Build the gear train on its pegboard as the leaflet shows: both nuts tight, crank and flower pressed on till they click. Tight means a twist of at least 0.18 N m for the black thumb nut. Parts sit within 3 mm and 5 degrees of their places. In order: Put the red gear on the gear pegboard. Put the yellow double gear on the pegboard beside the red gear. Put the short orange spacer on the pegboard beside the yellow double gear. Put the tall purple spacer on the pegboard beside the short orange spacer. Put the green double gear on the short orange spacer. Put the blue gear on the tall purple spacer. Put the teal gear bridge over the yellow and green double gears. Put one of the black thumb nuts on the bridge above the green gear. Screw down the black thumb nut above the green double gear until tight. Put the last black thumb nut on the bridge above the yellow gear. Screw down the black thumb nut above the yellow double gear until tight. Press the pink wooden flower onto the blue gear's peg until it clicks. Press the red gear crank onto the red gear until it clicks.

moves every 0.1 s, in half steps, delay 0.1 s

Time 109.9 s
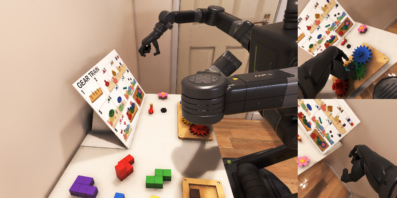C530 R496572495500600499403499476029t516517607i516577608m506544574r490540566l479539560e593525530 L542600411500600500594500465027t517485625i515428625m506457574r490460566l479461560e528549334

Lt496494499
Lt499495500
L499498498t502497500
L489498499t504497500
L479498499t504497500
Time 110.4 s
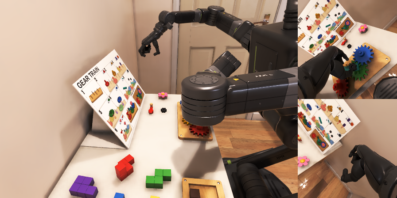C530 R496572495500600499403499476029t516517607i516577608m506544574r490540566l479539560e593525530 L541600411500600500594500465022t511480624i515428625m506457574r490460566l479461560e528549333

L477498506t504496500
L481498515t505494500e498492507
L490498523t505493500
L501498527t507493500
L513498528t509496500
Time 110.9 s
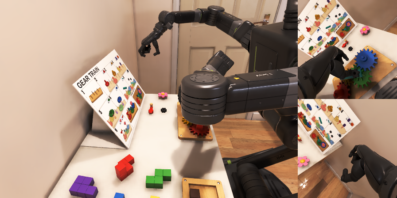C530 R496572495500600499403499476029t516517607i516577608m506544574r490540566l479539560e593525530 L536600414500600500594500465018t510475624i515428625m506457574r490460566l479461560e528548333

L523498522t509501500
L530500512t507505501
L530500499t504507501
L525500490t501507501
L519500482t498506500
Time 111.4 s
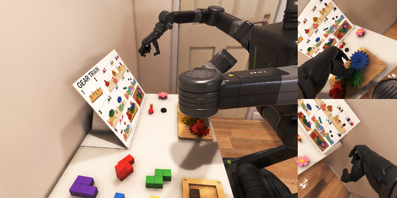C530 R496572496500600499403499476029t516517607i516577608m506544574r490540566l479539560e593525531 L542600418500600500594500465016t521474624i515428625m506457574r490460566l479461560e527549340

L513500474
L505500471t495506501
L493498472t494504501
L483498475t493502500
L476498486t492498500e503488475
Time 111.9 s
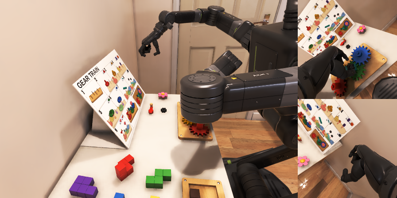C530 R496572495500600499403499476029t516517607i516577608m506544574r490540566l479539560e593525530 L543600412500600500594500465026t521483625i515428625m506457574r490460566l479461560e528549336

L472496497t492495499
L472496507t494492499
L479496515t497490499
L489496522t501489499
L500498526t504490499
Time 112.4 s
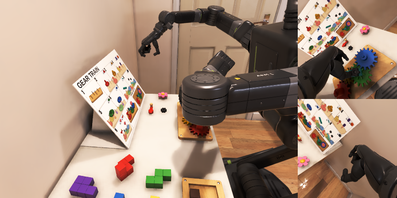C530 R496572495500600499403499476029t516517607i516577608m506544574r490540566l479539560e593525530 L537600413500600500594500465024t508482624i515428625m506457574r490460566l479461560e528548332

L511498527t507492499
L520498522
L527498511t508502501
L528498500t507506502
L528500490t505509503
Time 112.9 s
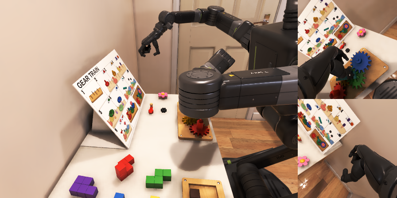C530 R496572496500600499403499476029t516517607i516577608m506544574r490540566l479539560e593525530 L540600418500600500594500465010t515467622i515428625m506457574r490460566l479461560e527548339

L523500481t502512503
L516500475t498514503
L505502471t495513502
L493500469t493511501e503492472
L488498476t493505500
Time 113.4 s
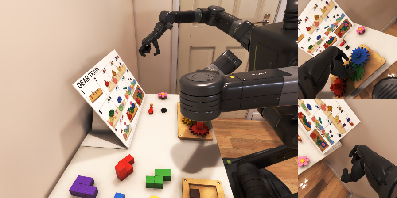C530 R496572496500600499403499476029t516517607i516577608m506544574r490540566l479539560e593525530 L544600414500600501594500465024t522482625i515428625m506457574r490460566l479461560e527549337

L492498486t492500499
Lt493496499
Lt498495499
Lt501495500
L499498498t502496500
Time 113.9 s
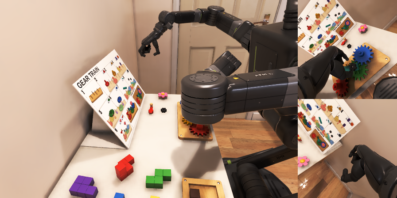C530 R496572495500600499403499476029t516517607i516577608m506544574r490540566l479539560e593525530 L542600411500600500594500465024t513482624i515428625m506457574r490460566l479461560e528548333

L487496497t503496500
L479496499t503495500
L475496507
L478496518t503491499
L487496526t504490499
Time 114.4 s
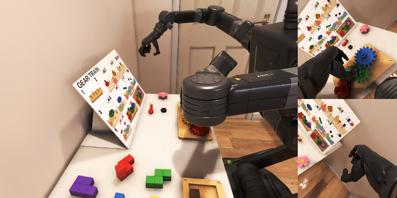C530 R496572495500600499403499476029t516517607i516577608m506544574r490540566l479539560e593525530 L538600412500600500594500465026t511483625i515428625m506457574r490460566l479461560e528548332

L500498528t507490499
L513498528t508495499
L522498521t508500500
L526498510t506503501
L526498497t500505501
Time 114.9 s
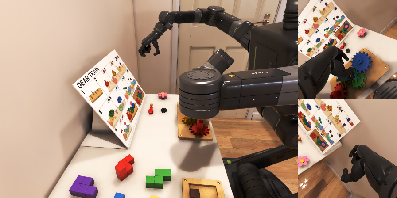C530 R496572496500600499403499476029t516517607i516577608m506544574r490540566l479539560e593525531 L539600418500600500594500465014t518472623i515428625m506457574r490460566l479461560e527548338

L524500488t497505501e499496506
L521500481t495507501
L514500473t493509501
L505502468t492509501
L493502469t490508501
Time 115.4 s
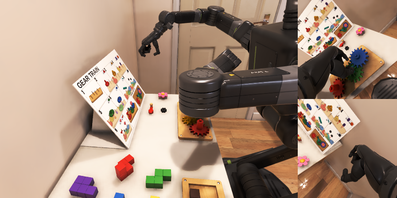C530 R496572496500600499403499476029t516517607i516577608m506544574r490540566l479539560e593525530 L544600415500600501594500465019t521477624i515428625m506457574r490460566l479461560e527548339

L483500475t490502500
L475498484t492498499
L473498496t497496499
L478498508t503496500
L483496517t506496500
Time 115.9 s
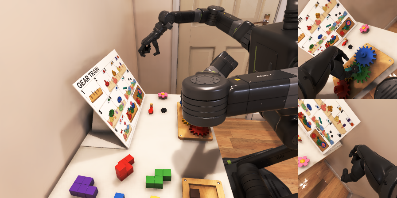C530 R496572495500600499403499476029t516517607i516577608m506544574r490540566l479539560e593525530 L539600411500600500594500465024t509481624i515428625m506457574r490460566l479461560e528548332

L492496522t507496500
L502496524t506497500
L513494526t509497500
L519490523t510500501
L519484518t509504501e498488530
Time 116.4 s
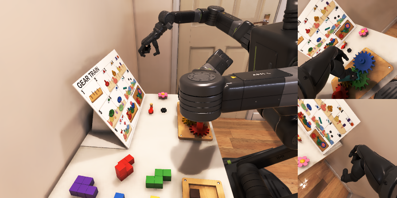C530 R495572495500600499403499476029t516517607i516577608m506544574r490540566l479539560e593525530 L537600417500600500594500465014t514472623i515428625m506457574r490460566l479461560e527548336

L521480504t504507501
L537486473t499504500
L549496453500496500500t496503500
L534500465500488500500e499498506
L511498488500484500500t497500500e499484518
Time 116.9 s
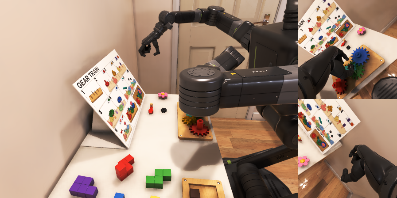C530 R496572495500600499403499476029t516517607i516577608m506544574r490540566l479539560e593525530 L546597413500600501594500467021t517479624i515428625m506457574r490460566l479461560e527547339

L502498499500488500500e500486516
hold
hold
hold
hold
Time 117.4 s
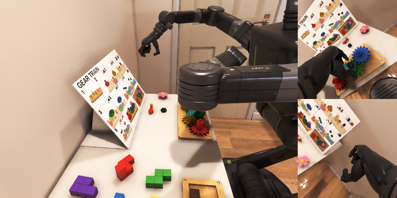C530 R496572495500600499403499476029t516517607i516577608m506544574r490540566l479539560e593525530 L546597413500600501597500474021t515479624i515428625m506457574r490460566l479461560e527545341

L502508499500504500500
L502516499500508500500t500497500i500503500
L500514497t500495500i500505500
hold
L502502499t500496500i500505500
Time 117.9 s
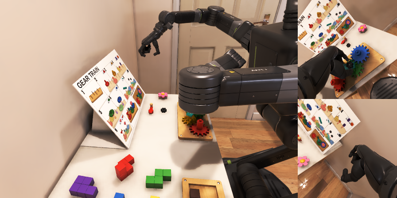C530 R496572495500600499403499476029t516517607i516577608m506544574r490540566l479539560e593525530 L546600413500600500596500470016t515475624i516431626m506457574r490460566l479461560e527546340

Lt500496500i500505500
L502500499t500496500i500505500
Lt500496500i500501500
Lt500493498i501509497m500499499r500500499
Lt502478492i504524491m500500497r500500497l500500498
Lt504464484i507536482l501500497
Lt504461481i507538479m500500497r500500497
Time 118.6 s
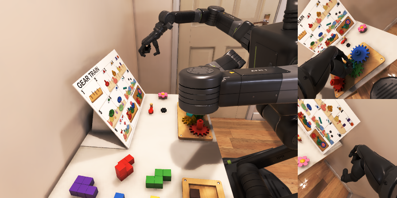C530 R496572495500600499403499476029t516517607i516577608m506544574r490540566l479539560e593525530 L546600413500600500596500471009t515471624i516437625m506457573r490460564l478461559e527546340

L502498499500504500500t505461481i507538479m500500497r500500497l501499497
L503498497500524500500m500500497r500500497
L503496497500544500500m500500497r500500497l500500498
L503496497500554500500m500500497r500500497l500500498
L502496499501556502500e511484437
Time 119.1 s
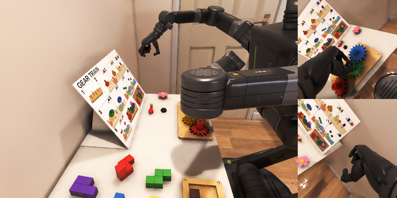C530 R496572495500600499403499476029t516517607i516577608m506544574r490540566l479539560e593525530 L546600413500600500587500451008t516469624i515437625m506456568r491460560l479460555e527546335

L502496499501554502500t503462481i508539479m500500497r500499497l500499498
L502496499500554500500
L502498499502554499500m500500497l500499498
L502498499502556499500m500499498r499499499
L502498499500556500500e512478464
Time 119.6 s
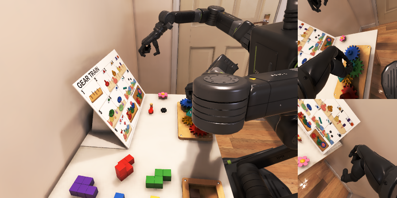C530 R496572495500600499403499476029t516517607i516577608m506544574r490540566l479539560e593525530 L546600413500600500552500415008t517469624i515437625m506456564r491459557l479459552e531543319

L502498499500556500500
L504498499500556500500t499463482m500499499r500498499l500499499
L506498498502558499500
L505498496502556499500
L504496499500554500500
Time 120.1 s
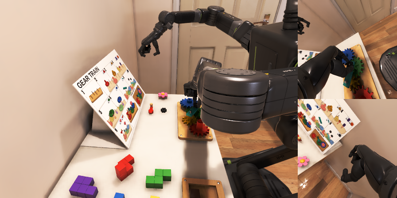C530 R496572495500600499403499476029t516517607i516577608m506544574r490540566l479539560e593525530 L546600414500600500503500400008t522469624i515437625m507455563r490457556l478458551e533537313

L506496498500542500500t494464482
L507498499500530500500
L509498498500522500500t490464482i508540478e497506505
L503498497500500500500e500502500
hold
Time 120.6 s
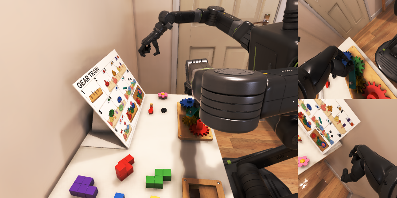C530 R496572495500600499403499476029t516517607i516577608m506544574r490540566l479539560e593525531 L546600414499600501476500403007t525468623i515437625m507455562r490457556l478458551e533537314

Lt488464482
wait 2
Lt490465483i508539479
Lt495483494i504520493
L502496499t500501500i500500501
Li500499500
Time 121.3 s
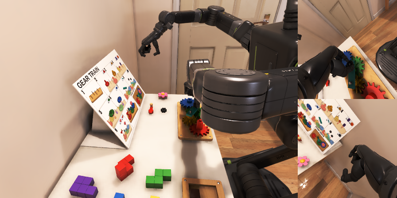C530 R496572495500600499403499476029t516517607i516577608m506544574r490540566l479539560e593525530 L546600414499600500480500402008t525468624i515437625m507455562r490457556l478458551e533537313

Lt499501500i500498500
L503498497t498501500i500498499
Lt499503500i500497500
Lt494509500i500493499m500500502r500501502l500501501
Lt492509501i500493500m500501506r500502506l501502505
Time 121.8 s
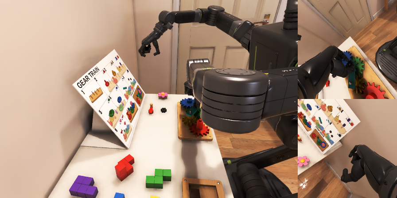C530 R496572495500600499403499476029t516517607i516577608m506544574r490540566l479539560e593525530 L546600414499600500479500402013t525471624i515433625m507455562r490457556l478458551e533537313

Lt492505501i500497500r500502504l500502504
Lt495501500m500500506r500501507l501502506
L490490503500496500500m500500506r500501505
L476482509500490500500m500501505r500501505l501500504
L469486512500480500500m500501504r500500502l500500502
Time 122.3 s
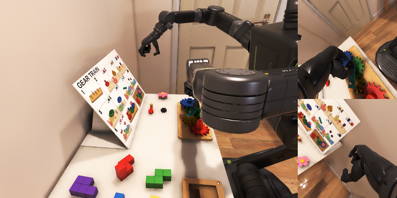C530 R496572495500600499403499476029t516517607i516577608m506544574r490540566l479539560e593525530 L545599414499600500480500402022t516479624i515428625m507456570r490459564l479461557e533537314

L464498513500468500500r500500501
L463504512501464502500
L464506513501462502500
L464506513500462500500e494494518
L462506513500462500500e494496521
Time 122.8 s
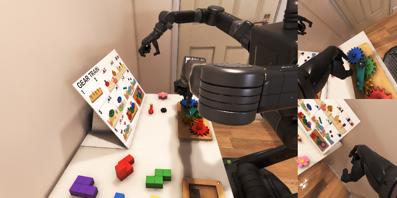C530 R496572495500600499403499476029t516517607i516577608m506544574r490540566l479539560e593525530 L535599418499600500507500400021t516479624i515428626m507457574r490460566l478461559e532535316

L462506513500462500500
L464508513500460500500
L466508515501462502500
L466508515501462502500
L464510513500462500500
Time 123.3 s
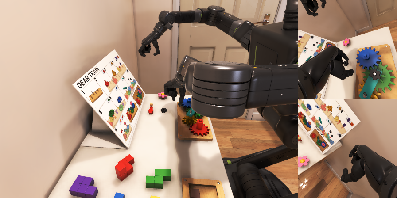C530 R496572495500600499403499476029t516517607i516577608m506544574r490540566l479539560e593525530 L525601422500600500542500409021t516479624i515428626m507457574r490460566l478461559e530537322

L464510513500462500500
L466510515500462500500e492510538
L467514514500462500500e492510538
L472518510500470503500
L479522506500478503500
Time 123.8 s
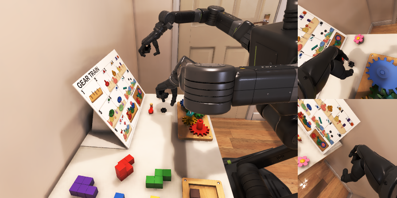C530 R496572495500600499403499476029t516517607i516577608m506544574r490540566l479539560e593525530 L515605426501600500571499429021t516479624i515428626m507457574r490460566l478461559e528540330

L488514502500488500500
L497506500
hold
hold
L502510499
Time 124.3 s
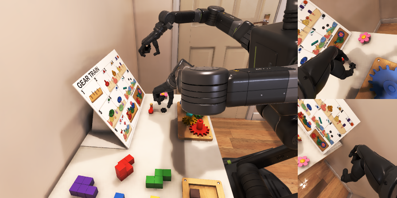C530 R496572495500600499403499476029t516517607i516577608m506544574r490540566l479539560e593525530 L511609427501600500578499437021t516479624i515428626m507457574r490460566l478461559e528543333

L502524499
L500528497
L502524496t499498500i500503500
L502514496t499496500i500506500
L502506499
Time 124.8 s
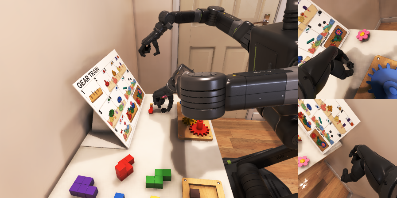C530 R496572495500600499403499476029t516517607i516577608m506544574r490540566l479539560e593525530 L511614427501600500578499437021t515478624i515428626m507457574r490460566l478461559e528547334

Lt500496500i500506500
L502498499t500496500i500506500
Li500506500
Lt500496500i501506500
Lt500494499i501507498m500500499r500500499
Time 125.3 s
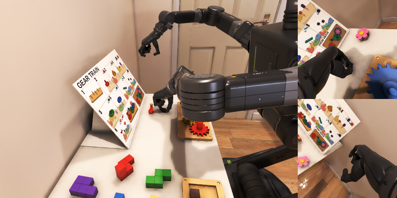C530 R496572495500600499403499476029t516517607i516577608m506544574r490540566l479539560e593525530 L511615427501600500578499437012t515473624i515436626m507457574r490460566l478461559e528548334

Lt501486496i502514495m500500497r500500497l501499498
L502494499t502480494i503520492
L503476497i503518493m500500497r500500497l501499497
L505452493500498500500t502479494i503520493m500500497r500500497e501466494
L516434482500492500500m500500497l500500498e503454487
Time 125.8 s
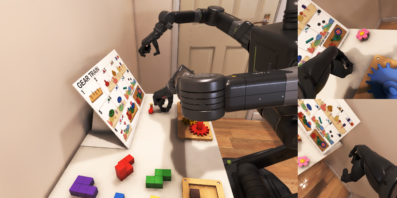C530 R496572495500600499403499476029t516517607i516577608m506544574r490540566l479539560e593525530 L511613427501600500578499437010t515472624i515438625m507456571r490460563l479460557e528547334

L530426468500484500500m500500497r500500497l500500498e505452478
L546440452500478500500e507462474
L558456441500472500500m500500497r500500497l500499498
L565470434500468500500
L567480433498468501500m500500497r500499498l500499498
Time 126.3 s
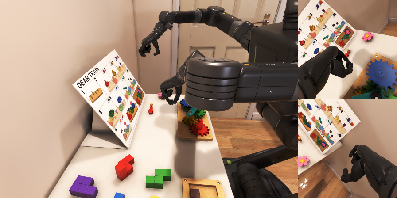C530 R496572495500600499403499476029t516517607i516577608m506544574r490540566l479539560e593525530 L520598417500600500587500451010t515472624i515438626m507456567r490460559l479460554e529536327

L565484434497468500500
L560490441499470498500m500499497r499499498l500499498e503486495
L546502455499478498500
L529510472499488498500
L514508486r500498499
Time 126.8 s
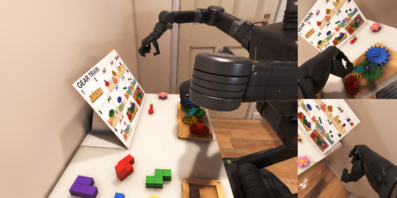C530 R496572495500600499403499476029t516517607i516577608m506544574r490540566l479539560e593525530 L536595402500600500597500475010t515472624i515438626m507455563r490459556l478458551e530533323

hold
hold
hold
L502502499
L500506500502500499500
L501508502
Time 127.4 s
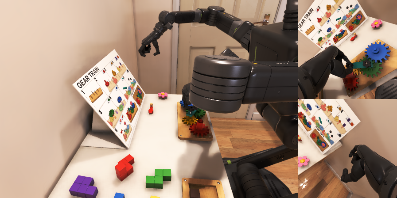C530 R496572495500600499403499476029t516517607i516577608m506544574r490540566l479539560e593525530 L537596400501600500597499477010t515472624i515438626m507455563r490457556l478458551e530534323

L502506499
L502506499
L502504499
L503504497
L502504499
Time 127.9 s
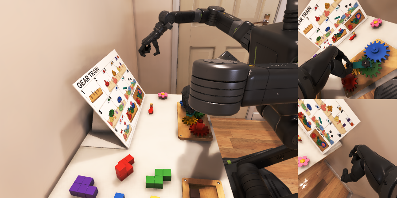C530 R496572495500600499403499476029t516517607i516577608m506544574r490540566l479539560e593525530 L537599400501600500597499477010t515472624i515438626m507455563r490457556l478458551e530536324

L502504499
L502504499
L503504497
L502498499
hold
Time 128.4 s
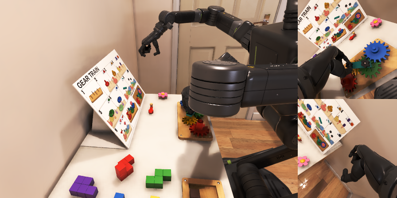C530 R496572495500600499403499476029t516517607i516577608m506544574r490540566l479539560e593525530 L537599401501600501597499477010t515471624i515438626m507455563r490457556l478458551e530537324

hold
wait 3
L503500497
L503500497500506500500
L503502497502544499500
L503502497502584499500e533496407
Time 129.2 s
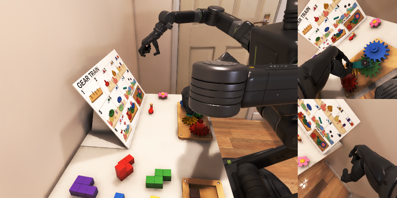C530 R496572496500600499403499476029t516517607i516577608m506544574r490540566l479539560e593525530 L537599401501600500596499472010t515471624i515438626m507455563r490457556l478458551e530537323

L503502497503602500500
L502502499502602499500e540484419
L500502497503588500500e533466448
L500502497503574500500
L500502497503566500500
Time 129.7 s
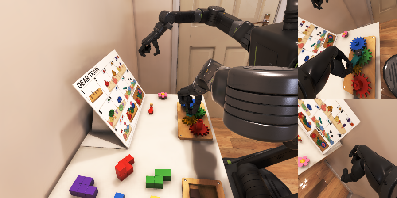C530 R496572495500600499403499476029t516517607i516577608m506544574r490540566l479539560e593525531 L538599401502600500542499409010t516471624i515438626m507455563r490457556l478458551e539532303

L500500497503552500500
L500494497503526500500
L500492497
L502494499500502500500e501488502
L502494499e501488504
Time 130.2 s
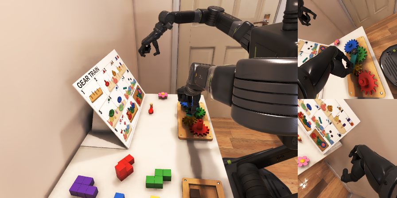C530 R496572495500600499403499476029t516517607i516577608m506544574r490540566l479539560e593526531 L538599402502600500514500401010t516471624i515438626m507455563r490457556l478458551e541528302

Le500498500
L502494499501500502500
hold
hold
L502496499t500489497i502512497
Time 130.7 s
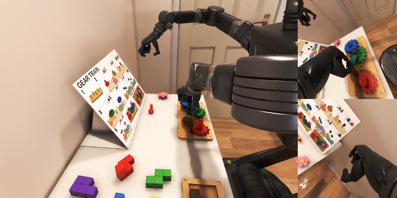C530 R496572495500600499403499476029t516517607i516577608m506544574r490540566l479539560e593525531 L538599402501600500513500401010t516472625i515438626m507455563r490457556l478458551e541528302

L500498497t500499500i500501500
Lt500501500i500499500
Lt500501500i500499500
Lt500502500i500498500
L502498499t500502500i500498500
Lt499508499i500491499m500500502r500501502l500501501
L502500499500496500500t499509499i500489499m500501507r500502506l501502505
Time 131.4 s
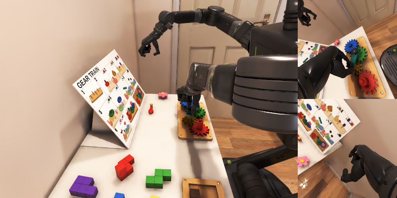C530 R496572495500600499403499476029t516517607i516577608m506544574r490540566l479539560e593525531 L538599402501600501513500401015t516475625i515435626m507455563r490457556l478458551e541528302

L503500497499472498500t499506500m499501509r500501505l500502504e497524497
L504500499499448498500i500496500m499501507r500501503l501502504e493554495
L503500497498434501500m499500505r500502504l501502503e487562503
L502500499498422501500m500500503
L500498500500410500500l500500502
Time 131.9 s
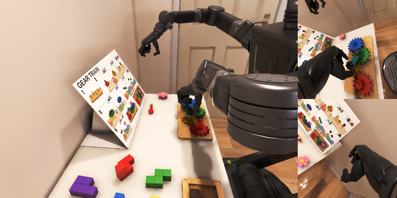C530 R496572495500600499403499476029t516517607i516577608m506544574r490540566l479539560e593525530 L538599401502600500545499410027t515482625i515424625m506457572r490459562l479461556e539536301

L501496502498402501500r500500502
L503498500498396501500t500499500i500501500r500499502l500499502e454508609
L494500492498420501500t500498500
L481504482497462503500t500493499i500507499m500500499r500499500l500500501
L474506480497490503500t500497500i500503500m500500501r500500501
